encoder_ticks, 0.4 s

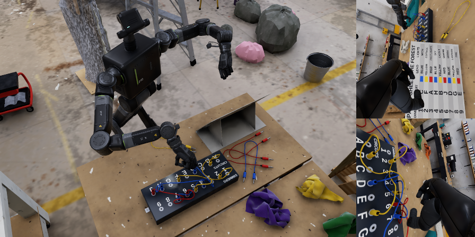R joints 68 50 -68 103 40 -75 23, 555 -276 219, 14 -40 -90, 94 34 0, 17, tips 17 25 107, 17 69 108, 6 44 74, -10 41 66, -22 39 60. L joints 65 77 -46 115 100 -66 -48, 433 300 335, 42 10 -90, -25 97 -1, 16, tips 17 -25 106, 17 -69 108, 7 -44 74, -10 -40 66, -21 -39 59. Torso joints 381. Base. Camera 937 -779 1365, -40 49 -77, 79 61 -3
2823,2616,1278,3218,2499,1191,2313,17,17,25,107,17,69,108,6,44,74,-10,41,66,-22,39,60,2782,2920,1521,3357,3184,1299,1505,16,17,-25,106,17,-69,108,7,-44,74,-10,-40,66,-21,-39,59,381,0,0,2048

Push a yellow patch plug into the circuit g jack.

2824,2612,1277,3221,2496,1185,2316,17,17,25,107,17,69,108,6,44,73,-10,41,66,-21,39,60,2778,2926,1522,3354,3191,1304,1497,16,17,-24,107,17,-69,108,7,-44,74,-10,-41,66,-21,-39,59,381,-3,19,2021
